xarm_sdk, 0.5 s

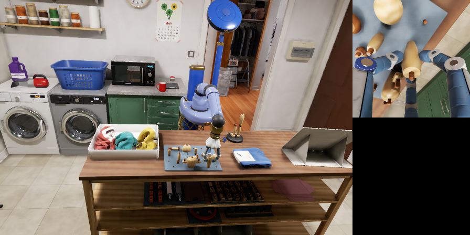R 712 -96 73, 6 -8 -99, 99 -12 7, 30, tips 0 -23 147, 20 11 147, -20 11 147. Base. Camera 1718 -512 860, -88 17 -44, 15 99 7
arm.set_servo_cartesian([712.1, -96.4, 73.4, 175.8, 4.4, 82.7])
arm.set_gripper_position(177)
arm.move_thumb(0.0, -22.6, 147.0)
arm.move_index(20.2, 11.3, 147.2)
arm.move_middle(-19.7, 11.4, 147.0)
base.move(0.0, 0.0, 0.0)

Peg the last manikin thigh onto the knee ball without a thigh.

arm.set_servo_cartesian([712.3, -96.4, 78.4, 175.8, 4.3, 82.6])
arm.set_gripper_position(71)
arm.move_thumb(0.0, -16.5, 144.0)
arm.move_index(10.2, 6.1, 142.4)
arm.move_middle(-10.6, 6.3, 142.0)
base.move(0.2, 0.0, 0.0)
